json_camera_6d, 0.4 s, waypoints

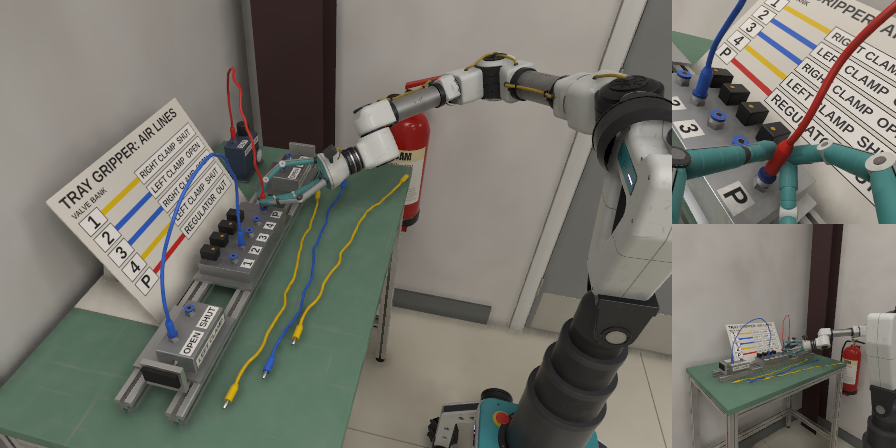R -164 -57 1102, -91 40 -12, -34 -56 76, 5, tips 0 -13 198, 5 5 197, -2 6 196. Camera 740, 1 -78 -62
{"arm": {"position": [-0.164, -0.057, 1.102], "rotation": [-0.235, -0.729, -0.643, -0.343, -0.556, 0.757], "gripper": 0.005, "thumb": [0.000, -0.013, 0.198], "index": [0.005, 0.005, 0.197], "middle": [-0.002, 0.006, 0.196]}}

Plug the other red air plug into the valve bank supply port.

{"arm": {"position": [-0.165, -0.049, 1.110], "rotation": [-0.238, -0.726, -0.645, -0.340, -0.560, 0.756], "gripper": 0.038, "thumb": [0.001, 0.018, 0.184], "index": [-0.025, -0.015, 0.179], "middle": [0.025, -0.015, 0.178]}}
